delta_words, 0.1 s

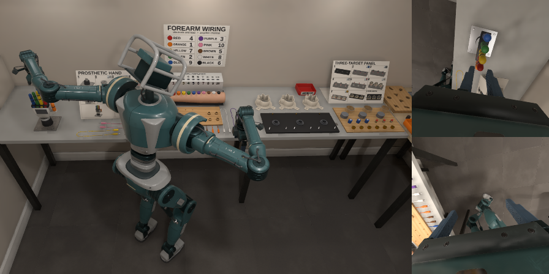R 239 1098 1060, 0 100 0, 15 0 -99, 110. L -856 1063 1380, 0 100 0, -8 0 100, 27. Base. Camera 2120, 4 71 71, 100 -6 0

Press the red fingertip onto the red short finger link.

R right 0 L up 9 tipaway 0 B500500500
